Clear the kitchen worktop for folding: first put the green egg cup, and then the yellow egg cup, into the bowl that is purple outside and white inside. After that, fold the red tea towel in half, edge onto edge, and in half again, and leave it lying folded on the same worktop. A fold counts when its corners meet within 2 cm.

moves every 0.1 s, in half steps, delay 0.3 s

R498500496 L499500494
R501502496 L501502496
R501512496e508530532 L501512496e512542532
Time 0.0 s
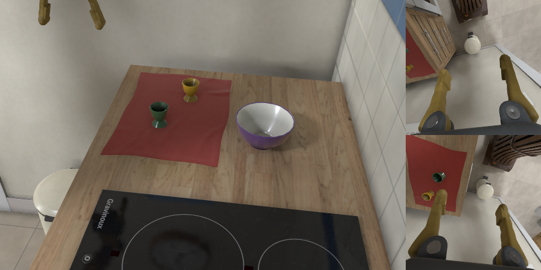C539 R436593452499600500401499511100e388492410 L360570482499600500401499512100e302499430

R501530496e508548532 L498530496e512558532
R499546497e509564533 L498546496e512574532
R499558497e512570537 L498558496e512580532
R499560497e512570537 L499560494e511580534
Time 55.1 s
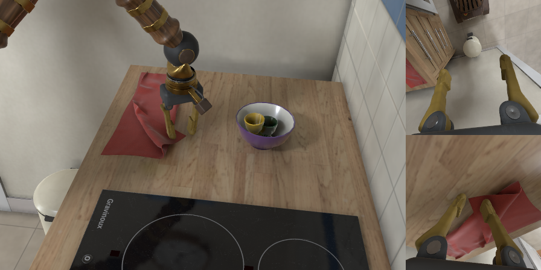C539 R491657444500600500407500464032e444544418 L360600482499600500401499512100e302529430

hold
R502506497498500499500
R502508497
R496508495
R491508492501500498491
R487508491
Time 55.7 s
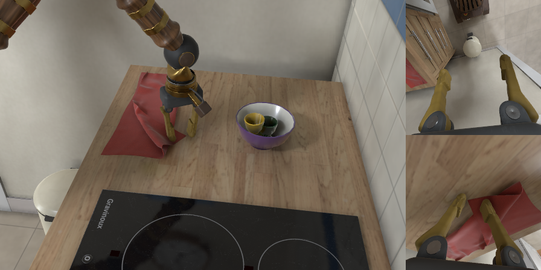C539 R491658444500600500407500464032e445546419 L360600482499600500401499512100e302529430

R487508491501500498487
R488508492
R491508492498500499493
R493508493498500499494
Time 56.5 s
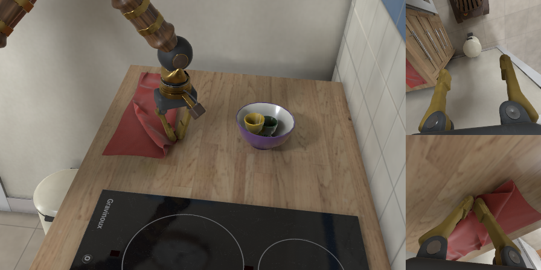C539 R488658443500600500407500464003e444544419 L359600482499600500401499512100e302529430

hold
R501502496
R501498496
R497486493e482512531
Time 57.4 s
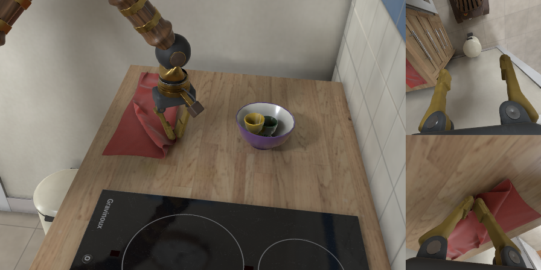C539 R487656443500600500407500464002e442543419 L360600482499600500401499512100e302529430

R413458461
R407478459
R408502461
R416520463
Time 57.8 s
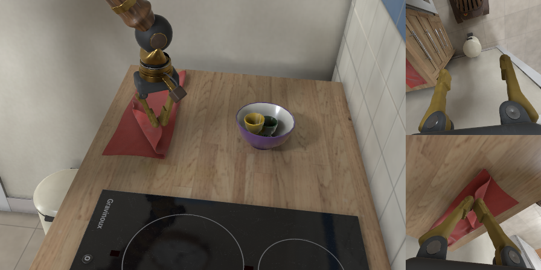C539 R477645439501600501407501464002e433533414 L360600482499600500401499512100e302529430

R433532470499500502500
R449536476
R465540481
R474544485
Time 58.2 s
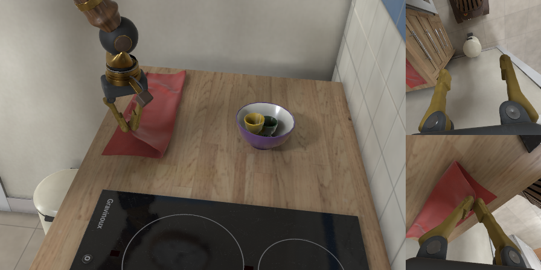C539 R460646432501600500407501464002e424526410 L360600482499600500401499512100e302529430

R482544488
R488538492
R494524494
hold
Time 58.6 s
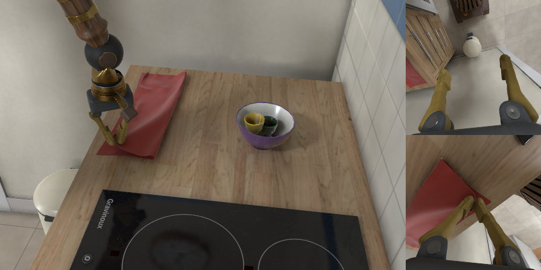C539 R455653430500600500407500464002e427528411 L360600482499600500401499512100e302529430

R501502496
hold
hold
hold
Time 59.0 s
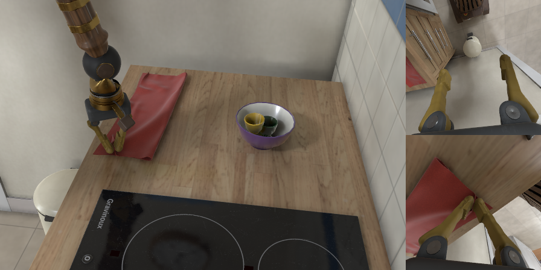C539 R454657430500600500407500464002e431530412 L360600482499600500401499512100e302529430

hold
R503498495
hold
hold
R502498497
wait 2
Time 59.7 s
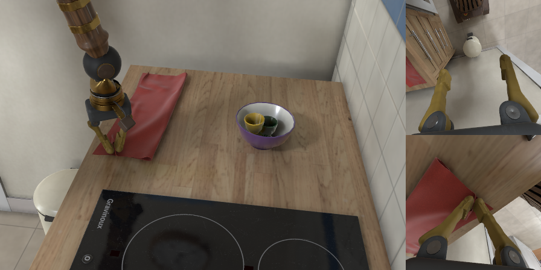C539 R454657430500600500407500464002e431530412 L360600482499600500401499512100e302529430

hold
hold
hold
hold
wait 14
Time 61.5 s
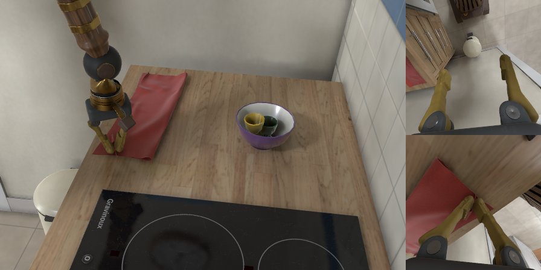C539 R454657430500600500407500464002e431530412 L360600482499600500401499512100e302529430

hold
hold
hold
hold
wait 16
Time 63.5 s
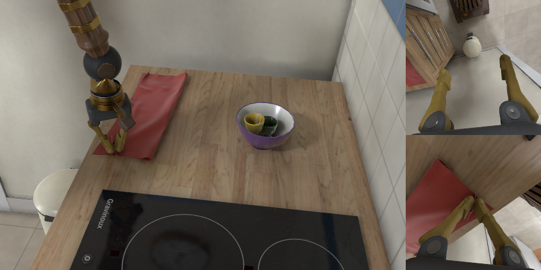C539 R454657430500600500407500464002e431530412 L360600482499600500401499512100e302529430

hold
hold
hold
hold
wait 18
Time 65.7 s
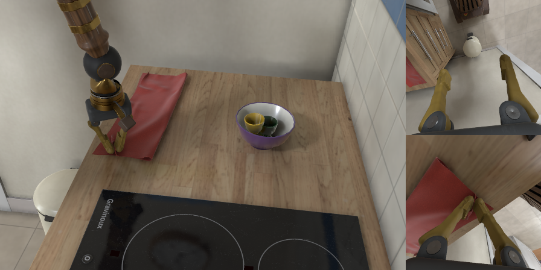C539 R454657430500600500407500464002e431530412 L360600482499600500401499512100e302529430

hold
R502496497
R508486498
R516474498e469504528
R523458501e462498525
R527446503e459494521
R526444505
R519446503
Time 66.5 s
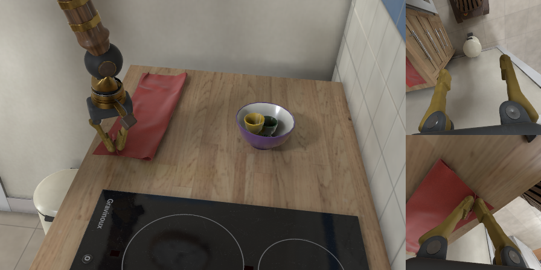C539 R455655430500600500407500464002e430530412 L360600482499600500401499512100e302529430

R513450502
R509452501
R506456502
R504462501
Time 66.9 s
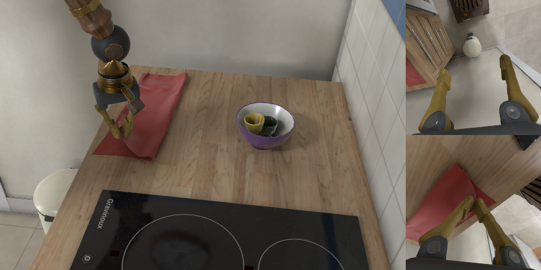C539 R459646431500600500407500464002e424526410 L360600482499600500401499512100e302529430

R501474498
R501486498500502500500
hold
hold
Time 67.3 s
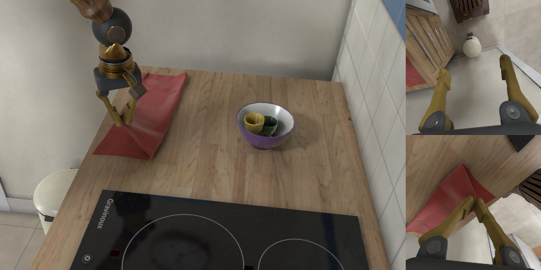C539 R461639432500600500407500464002e419523408 L360600482499600500401499512100e302529430

R501498496
hold
hold
hold
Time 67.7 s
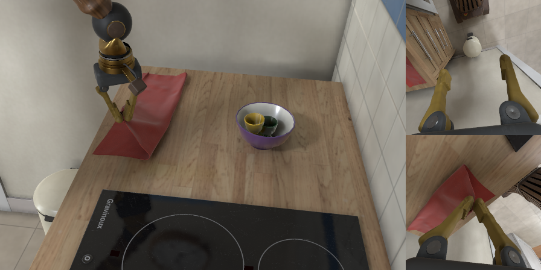C539 R461637433500600500406500465002e417523407 L360600482499600500401499512100e302529430

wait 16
R491502496
R481506497500498500500
R473518497
R473528497
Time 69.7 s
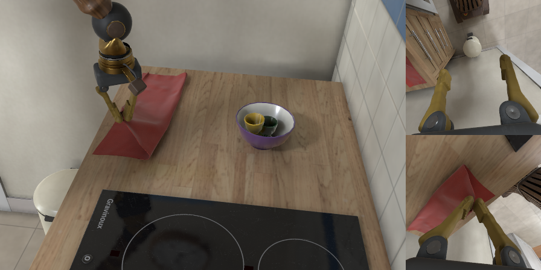C539 R461637432500600500406500465002e417523407 L360600482499600500401499512100e302529430

R476538496
R480542494
R480544494
R483544493
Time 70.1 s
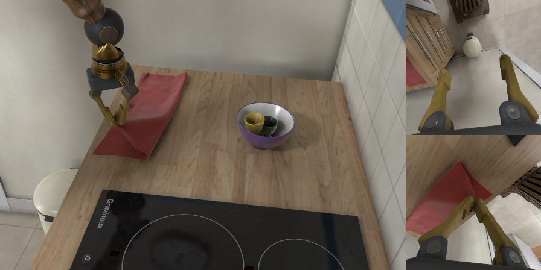C539 R456641433500600500407500464002e417523408 L360600482499600500401499512100e302529430

R486542493
R490540493
R493538493
R497534493
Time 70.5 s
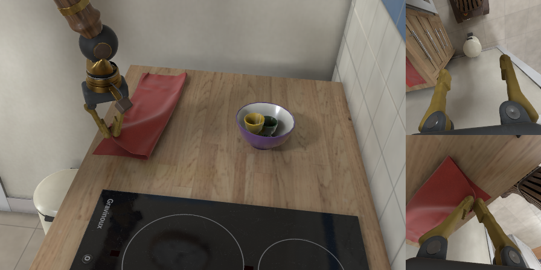C539 R453649432500600500407500464002e421526411 L360600482499600500401499512100e302529430

R500522493
R501510496
hold
hold
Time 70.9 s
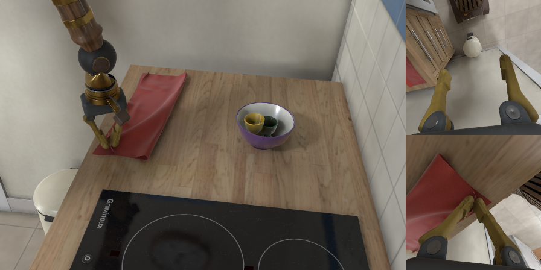C539 R452656432500600500407500464002e427529413 L360600482499600500401499512100e302529430

hold
hold
hold
hold
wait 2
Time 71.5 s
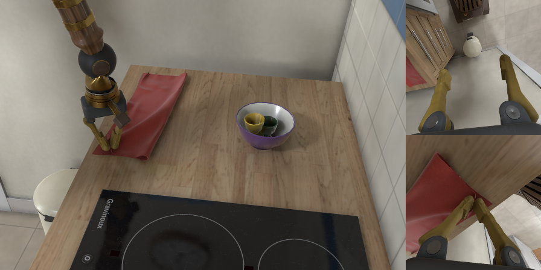C539 R452657432500600500407500464002e428530413 L360600482499600500401499512100e302529430

hold
hold
hold
R501498496500500500522
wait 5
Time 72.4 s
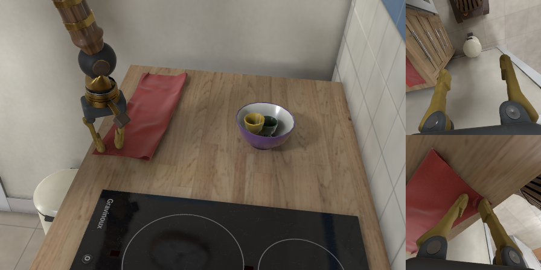C539 R452656432500600500407500464024e428530414 L360600482499600500401499512100e302529430

R499498494
R493498493
R485498490
R477498487
R474498485
R472500484
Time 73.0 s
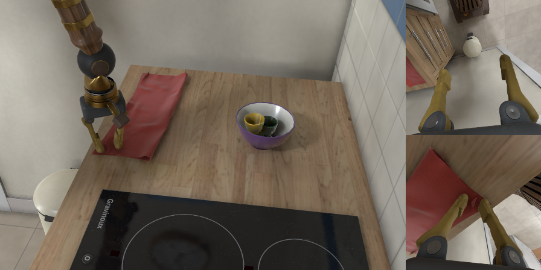C539 R451656431500600500407500464024e428530413 L360600482499600500401499512100e302529430

R474500485
R472500484
R474498485
R479500488
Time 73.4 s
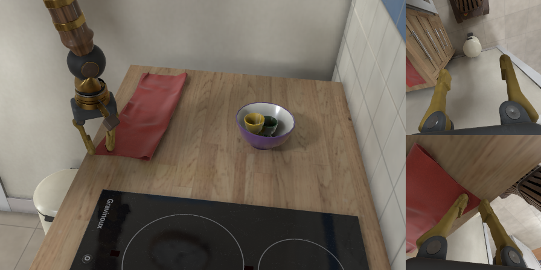C539 R446657429500600500407500464024e427529413 L360600482499600500401499512100e302529430

R488502492
R498504496
R502506497
hold
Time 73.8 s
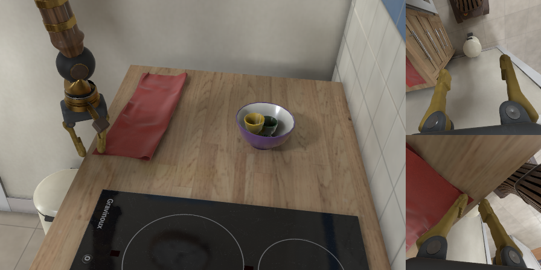C539 R442657428500600500407500464024e426528412 L360600482499600500401499512100e302529430

hold
R502496494
R502490494
R501476496
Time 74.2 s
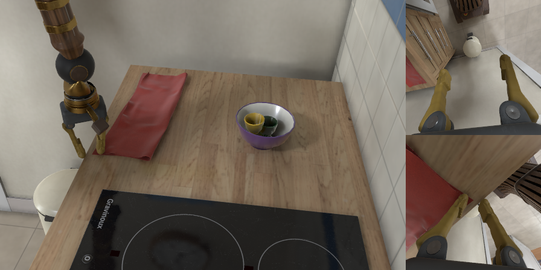C539 R442658428500600500407500464024e427529412 L360600482499600500401499512100e302529430

R501460498501502498485e444488516
R509446516501506498500e427486519
R518438538500510500500e420492530
R530450570502516501500e435512555
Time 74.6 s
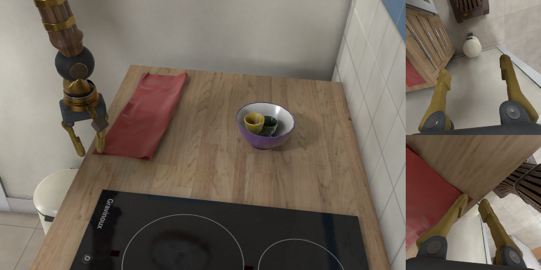C539 R442655428500600500407500464024e425528412 L360600482499600500401499512100e302529430

R539472593502522501500
R545492609503528499500
R548500616503530499500
R547500618503530499500
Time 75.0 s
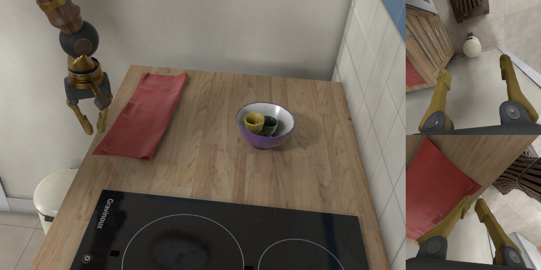C539 R445646436500600500404500470008e414524411 L360600482499600500401499512100e302529430

R547500618503528499500
R547500618504528498500e499584591
R548502616506530499500e504590587
R548500616506530499500
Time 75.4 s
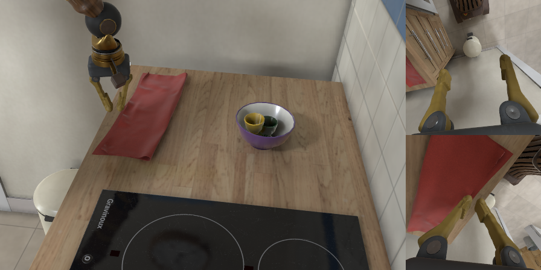C539 R453646457500600501401500487008e411531424 L360600482499600500401499512100e302529430

R548500616504530501500
R548500616503528499500
R549502614504528498500
R542508610504526498500
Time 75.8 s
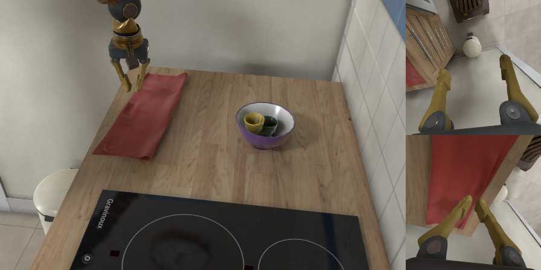C539 R461646478501600502400501505008e411542435 L360600482499600500401499512100e302529430

R535516603504522498500
R525522582503516499500
R516522559
R508516532
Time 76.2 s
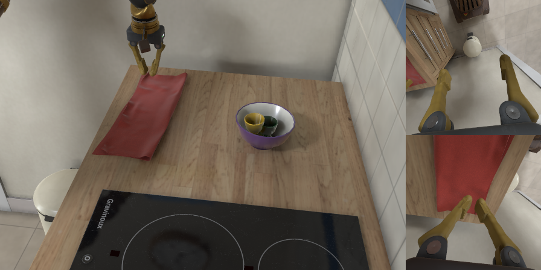C539 R468647498501600503402501521008e416556444 L360600482500600500401500512100e302529430

hold
hold
hold
hold
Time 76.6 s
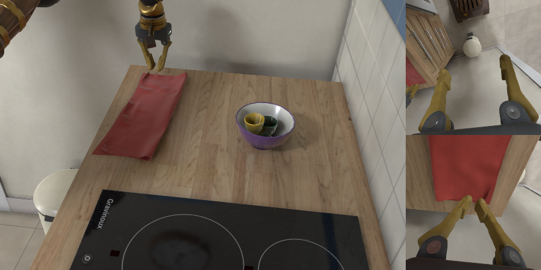C539 R471651510502600503403501526008e423571448 L360600482499600500401499512100e302529430

R497508493503500499500
R496520492
R490528493503498499500
R484528494
R476520496499498502500
